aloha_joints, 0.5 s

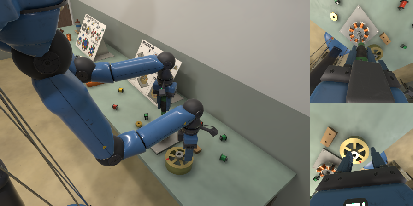R joints 20 11 94 0 -105 -150, 475 -363 113, 0 0 -100, -77 -63 1, 55. L joints -39 48 51 0 -99 60, 555 -171 210, 0 0 -100, 36 -93 0, 30. Torso joints 795. Base. Camera -109 -683 836, 62 53 -59, 65 -76 1
[-0.684, 0.830, 0.894, -0.003, -1.726, 1.055, 0.32, 0.353, 0.191, 1.643, -0.006, -1.835, -2.612, 0.58, 0.795, 0.000, 0.000, 0.000]

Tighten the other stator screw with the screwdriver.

[-0.682, 0.818, 0.904, -0.002, -1.721, 1.956, 0.00, 0.353, 0.191, 1.642, -0.006, -1.835, -2.612, 0.58, 0.795, 0.000, 0.000, 0.000]
